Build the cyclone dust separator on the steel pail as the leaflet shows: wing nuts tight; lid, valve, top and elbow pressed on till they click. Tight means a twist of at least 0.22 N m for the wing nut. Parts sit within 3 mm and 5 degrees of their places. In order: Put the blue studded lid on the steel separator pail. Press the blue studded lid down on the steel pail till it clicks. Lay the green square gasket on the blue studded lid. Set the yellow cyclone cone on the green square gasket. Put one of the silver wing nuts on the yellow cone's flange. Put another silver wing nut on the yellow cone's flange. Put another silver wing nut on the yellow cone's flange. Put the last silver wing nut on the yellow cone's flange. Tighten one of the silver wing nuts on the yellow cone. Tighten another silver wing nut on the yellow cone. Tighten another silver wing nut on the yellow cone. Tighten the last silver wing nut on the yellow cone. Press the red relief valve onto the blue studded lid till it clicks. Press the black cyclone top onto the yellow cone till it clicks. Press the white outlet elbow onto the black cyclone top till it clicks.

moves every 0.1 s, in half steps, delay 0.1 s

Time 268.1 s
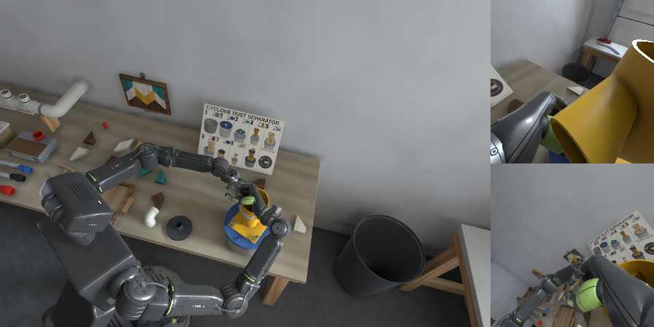C553 R499734390401506513513495599005t515532625i515561626m506543574r490540567l478538560e507776309 L524785404521571433413483454025t514481624i515426626m507457574r490460566l478461560e417747437

Rl498501502 L489500524t500499500
Rl498500502 L497500525t503501501
Rl499501502 L506500523t503502501
Rl497500502 L510500520
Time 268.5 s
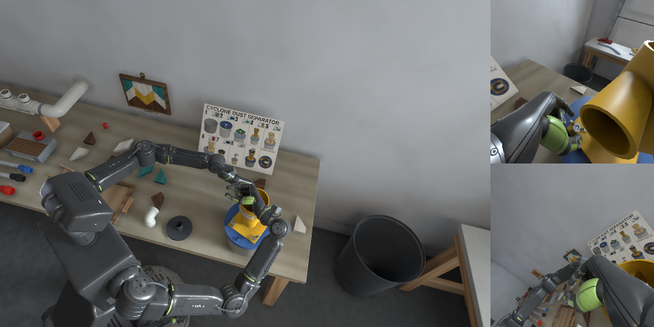C553 R499734390401506513513495599005t515532625i515561626m506543574r490540567l478538560e507775309 L521785408521571433413483454023t513479624i515426626m507457574r490460566l478461560e414748440

Rl498501502 L512500516t501501500
Rl497501502 L511498514
Rl498501501 L511498514
L514500512
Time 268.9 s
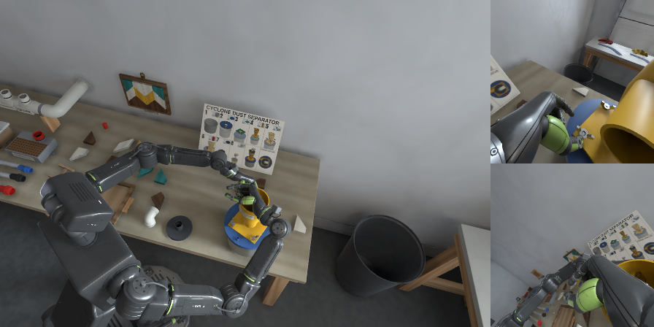C553 R499734390401506513513495599005t515532625i515561626m506543574r490540567l478538560e507775309 L524785412521571433413483455024t515481625i515426626m507457574r490460566l478461560e415749438

L519500511
L520500510
L519500505
L520500500
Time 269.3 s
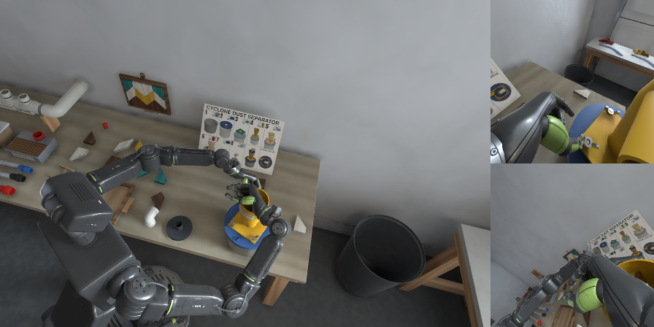C553 R499734390401506513513495599005t515532625i515561626m506543574r490540567l478539560e507775309 L527785414521571433412483455026t515483625i515426626m507457574r490460566l478461560e419749435

L519500492t501496500
Rl498500502 L517502489
L512502486t502494500
L509504483t503493499
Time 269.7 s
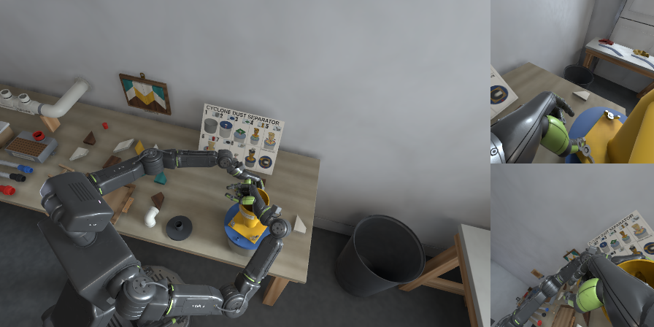C553 R499734390401506513513495599005t515532625i515561626m506543574r490540567l478539560e507775309 L530785413521571433412483455028t513485625i515426626m507457574r490460566l478461560e422749431

L508504478
L509506475t504492499
L508506471t506492499
L506508465t507492500
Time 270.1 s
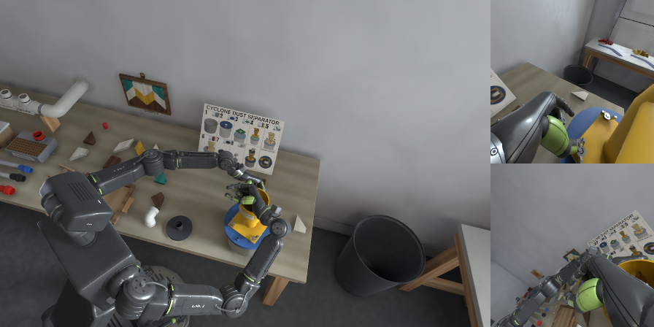C553 R499734391401506513513495599005t515532625i515561626m506543574r490540567l478538560e507775308 L531785411521571433412483455027t511483624i515426626m507457574r490460566l478461560e423749430

L504510463t510492500e498496504
L503512465t512494501
L500514464t514496501
L500514464t515499502
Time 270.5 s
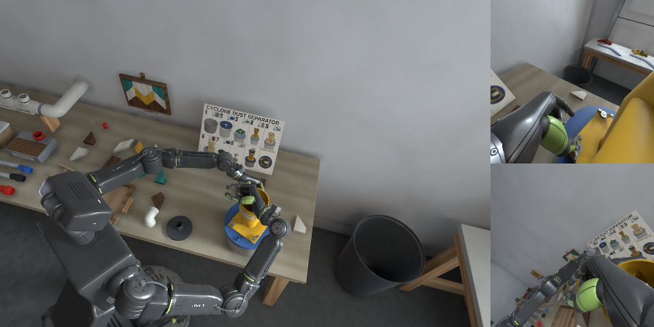C553 R499734391401506514514496599005t515532625i515561626m506543574r490540567l478538560e507776308 L529784410521571433412483455020t508477623i515426626m507457574r490460566l478461560e422747432

L500514464t516502502
Rl497501502 L497514467t517505502
Rl498501502 L495514468t518509503
Rl497501502 L495512471t518513503
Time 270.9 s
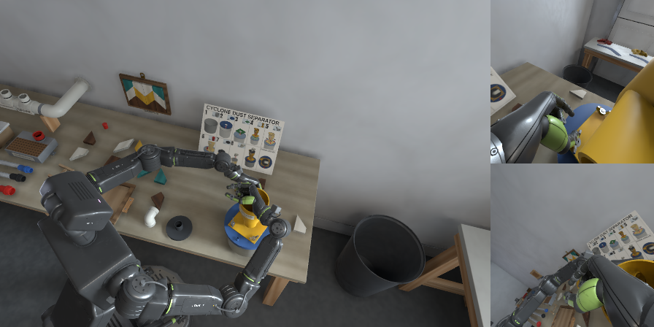C553 R499734391401506514514496599005t515532625i515561626m506543574r490540567l478538560e507776308 L527784409521571433412484455012t510469622i515426626m507457574r490460566l478461560e419747434

Rl498501502 L495512474t518517503
L493510475t518521503
L490508477t517525503
Rl497501502 L489504499t501512501
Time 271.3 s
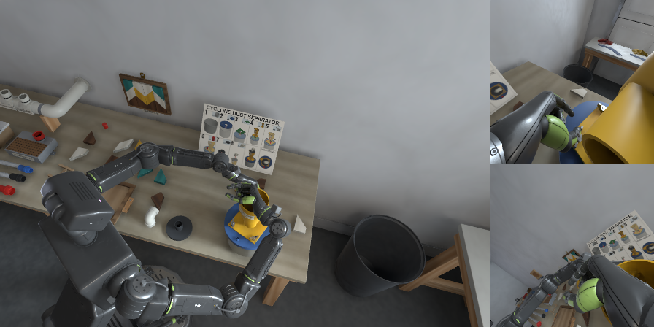C553 R499735391401506514514496599005t515532625i515561626m506543574r490540567l478538560e507776308 L525785407521571433412483455019t523475624i515426626m507457574r490460566l478461560e417748437

Rl498501502 L489502521t489498500
Rl498500502 L491502525t488494500
L496500521t491494500
L502500519
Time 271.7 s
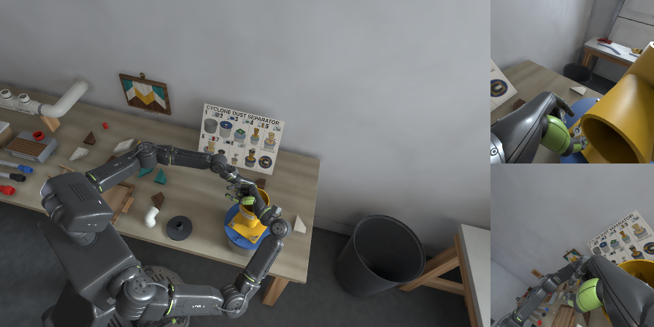C553 R499735390401506513513495599005t515532625i515561626m506543574r490540567l478539560e507776308 L523786409521571433412483455028t520484625i515426626m507457574r490460566l478461560e415748439

L506500521t495497500
L509500518
L512498516t496496499
Rl498501501 L516500513
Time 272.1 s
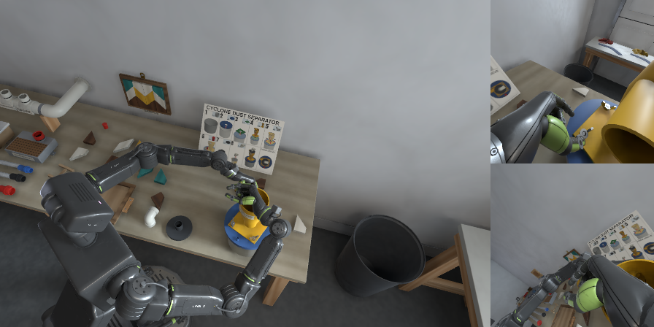C553 R499735390401506513513495599005t515532625i515561626m506543574r490540567l478538561e507776309 L524786412521571433413483455027t516484625i515426626m507457574r490460566l478461560e416749438

L518500514t498494499
L519500511t499494499
Lt500494499
L506500501t502495499
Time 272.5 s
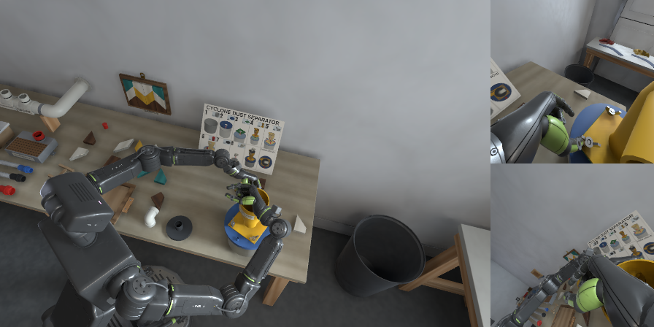C553 R499734390401506513513495599005t515532625i515561626m506543574r490540567l478539560e507776309 L527785415521571433413483455026t512482624i515426626m507457574r490460566l478461560e419749435

Rl499500501
Rl498500501 Lt503497500
Rl498500502 Lt503498500
hold
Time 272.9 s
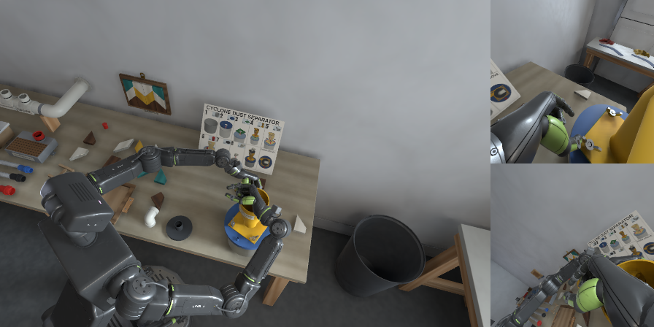C553 R499734390401506513513495599005t515532625i515561626m506543574r490540567l478539560e507776308 L527785415521571433413483455022t512478624i515426626m507457574r490460566l478461560e419749434

Lt504500500
hold
hold
L502502496t505501501
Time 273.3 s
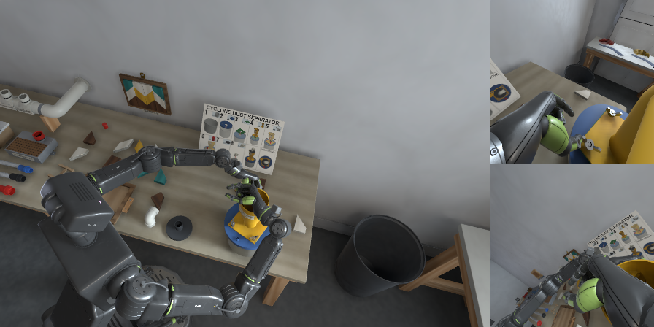C553 R499734390401506513513495599005t515532625i515561626m506543574r490540567l478538560e507776308 L527785415521571433412483455022t513478624i515426626m507457574r490460566l478461560e419749434

L502504493
L508504491t505502501
L514504489t504503501
L516502488t504504501
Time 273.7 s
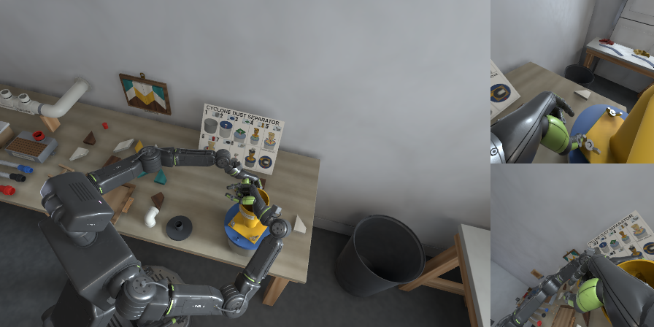C553 R499734390401506513513495599005t515532625i515561626m506543574r490540567l478538560e507776308 L528786415521571433413483455021t515478624i515426626m507457574r490460566l478461560e420749434

L514502489t503503500
L512500486t503503500
Rl498501502 L510500484
Rl497501501 L510500480
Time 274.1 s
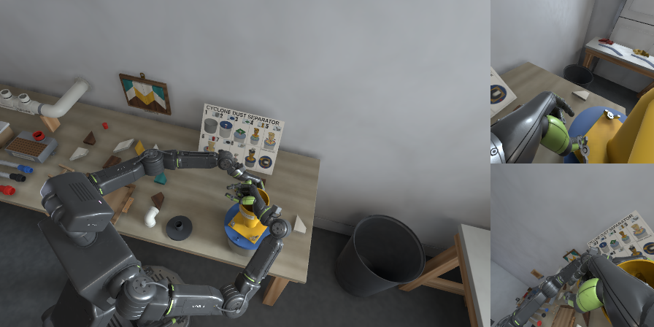C553 R499734390401506513513495599005t515532625i515561626m506543574r490540567l478538560e507776308 L530786412521571433412483455025t515481624i515426626m507457574r490460566l478461560e422749430

Rl498501501 L507500477
Rl497501502 L501500476
Rl498501502 L498500478e497490505
L495500484t501502500
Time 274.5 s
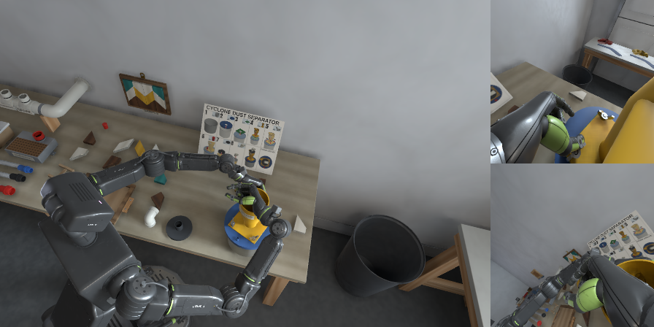C553 R499735390401506513513495599005t515532625i515561626m506543574r490540567l478539560e507776308 L532786408521571433412483455024t517480624i515426626m507457574r490460566l478461560e423749429

L492500486
L490502490t499503501
L489500493t498504501
Rl498500502 L488500497
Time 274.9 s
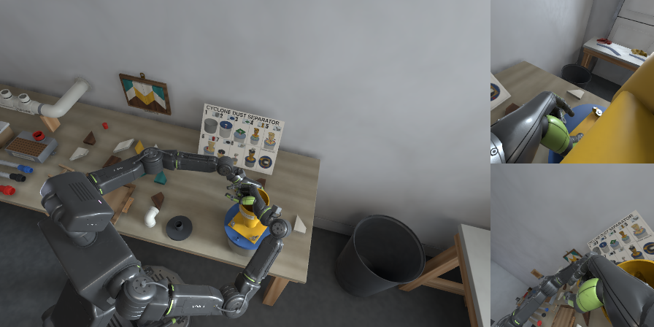C553 R499735390401506513513495599005t515532625i515561626m506543574r490540567l478539560e507775308 L530786405521571433412483455023t518479624i515426626m507457574r490460566l478461560e422748431

L486502498t497505500
L487502503
L488502504t496505500
L488502504
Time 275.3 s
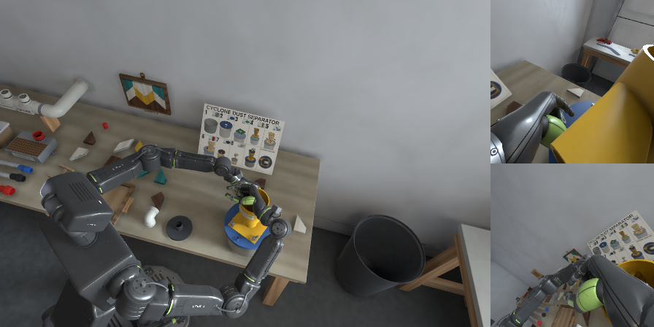C553 R499735390401506513513495599005t515532625i515561626m506543574r490540567l478538560e507775308 L527785405521571433413483455024t518480625i515426626m507457574r490460566l478461560e419747434

L488502507t495504500
L486502511
L486502514t495503500
L488502520t495502500
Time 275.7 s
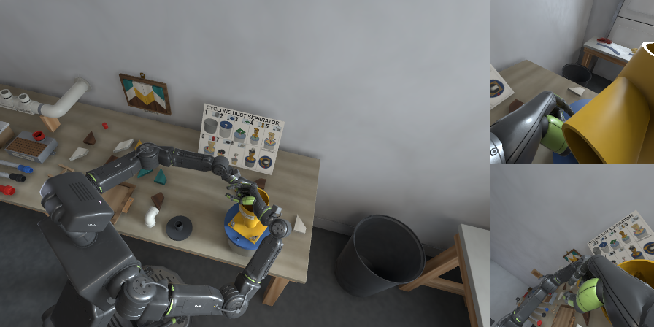C553 R499735390401506513513495599005t515532625i515561626m506543574r490540567l478538560e507775308 L525786405521571433413483455026t517482625i515426626m507457574r490460566l478461560e417747437

L491502525t495501499
L497502525t496499499
L501500524t498497499
L506500518t499495500
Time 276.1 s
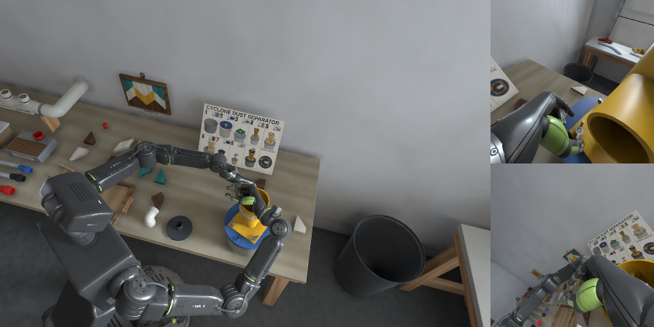C553 R499735390401506513513495599005t515532625i515561626m506543574r490540567l478538560e507775308 L523786410521571433413483454030t513486624i515426626m507457574r490460566l478461560e415748439

L510500515t499495500
L513500513t500494500
L516502510t500494499
L518502506t500494499
